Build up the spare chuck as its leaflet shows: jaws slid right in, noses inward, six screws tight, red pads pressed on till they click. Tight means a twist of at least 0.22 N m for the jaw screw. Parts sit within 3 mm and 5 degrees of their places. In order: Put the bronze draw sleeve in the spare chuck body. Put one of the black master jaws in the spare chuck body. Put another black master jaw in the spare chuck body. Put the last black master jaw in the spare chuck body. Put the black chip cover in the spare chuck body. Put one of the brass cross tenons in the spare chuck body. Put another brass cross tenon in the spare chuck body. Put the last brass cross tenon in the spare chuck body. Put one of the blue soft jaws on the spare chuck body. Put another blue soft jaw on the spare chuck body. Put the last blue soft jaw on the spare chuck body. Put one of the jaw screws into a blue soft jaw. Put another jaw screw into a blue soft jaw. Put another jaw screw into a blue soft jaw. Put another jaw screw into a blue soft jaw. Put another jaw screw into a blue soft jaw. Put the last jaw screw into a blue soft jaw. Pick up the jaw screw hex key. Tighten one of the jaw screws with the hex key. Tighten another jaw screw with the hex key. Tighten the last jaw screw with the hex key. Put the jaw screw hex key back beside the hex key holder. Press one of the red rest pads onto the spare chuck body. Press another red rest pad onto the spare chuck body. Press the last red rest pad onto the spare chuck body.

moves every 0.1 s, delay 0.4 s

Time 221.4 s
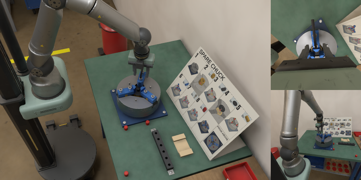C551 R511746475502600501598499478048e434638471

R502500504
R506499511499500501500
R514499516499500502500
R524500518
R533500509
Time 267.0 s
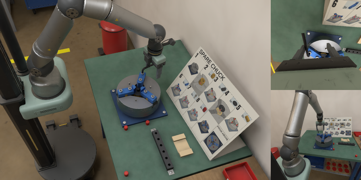C551 R523747482500600500553500415075e445644468

R497501501
hold
R500500500500500500486
hold
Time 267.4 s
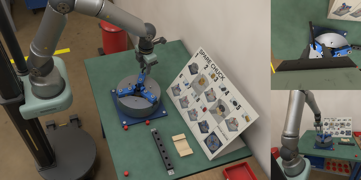C551 R515747484500600500554500416040e440641469

hold
hold
hold
hold
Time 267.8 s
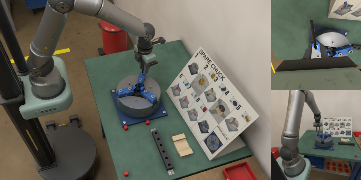C551 R514748484500600500554500416026e439641469

R500500500500500500474
hold
hold
hold
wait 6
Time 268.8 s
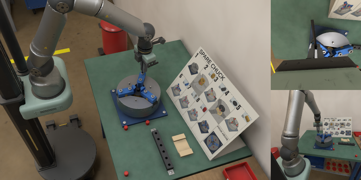C551 R514748484500600500554500416008e439641469

R501499500500510500500
R501499499500520500500
R501499499500523500500
R501499499500524500500
R501499499500524500500
R501499499500523500500
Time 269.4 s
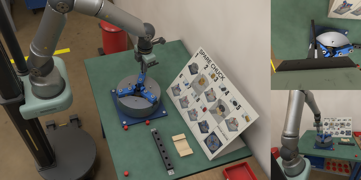C551 R514748484500600500549500413008e439641469

R501499499500515500500
hold
R501499500501503501500
hold
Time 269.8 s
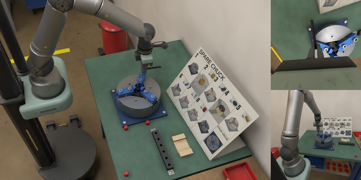C551 R515748483500600499513499401008e439641471

hold
R500499500501493500500
R500499501501484500511
R500499501501488500500
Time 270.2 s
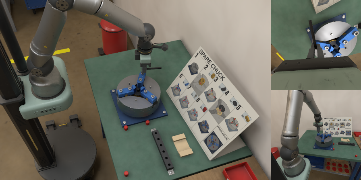C551 R515748483500600499505499400008e439641471

R500500500501496501500
R503500501506500504500
R507499503514501508500
R510499504525501509500
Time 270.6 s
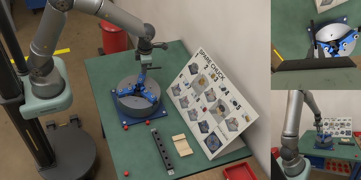C551 R515747483500600500517500401019e439641471

R511498505534501509500
R510497503540502509500e527526449
R509497503542502509500
R506497501539502507500
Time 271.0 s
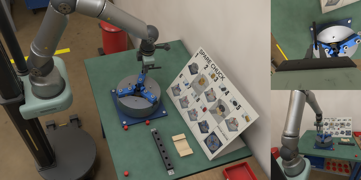C551 R517747484492599515519516403019e445644464

R504498501532502506500
R501498500522501504500
R500499500512501502500
hold
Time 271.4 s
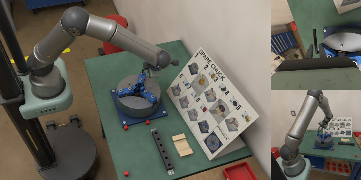C551 R520746485482577561512563424019e454653448

R500501501501500501500
hold
R500500500
hold
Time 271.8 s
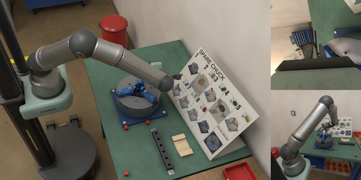C551 R521745486480551584507586450019e459663435

hold
hold
R500501500500501500500
R499501500500502500500
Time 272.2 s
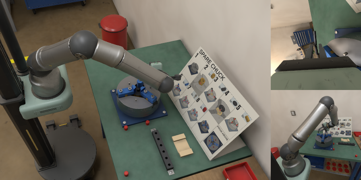C551 R521745486480550584506587450019e459664435

hold
hold
hold
R500500501500500500481
hold
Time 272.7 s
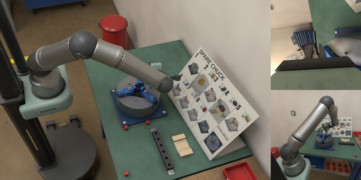C551 R521745486481550585505587450019e459664435

hold
hold
hold
hold
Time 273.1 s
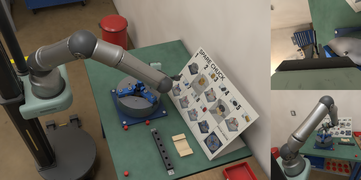C551 R521745486481550585505587450007e459663435

R501491500
R501482498499499500500
R503473488494494498500
R505472477489487496500
R509486463483479493500
R513506452478473490500
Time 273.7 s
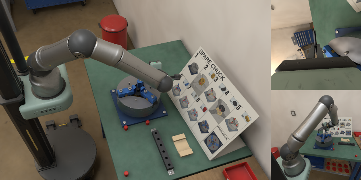C551 R521742486481550584505586450007e458662436

R517518445476470487500
R518521441477469483500
R520522440478468479500
R522522440480468477500
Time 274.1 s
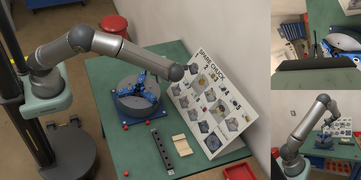C551 R525736470466571561531570436007e461662441

R524520441483468475500
R526520442486468473500
R527519443490468471500
R527518445493468470500
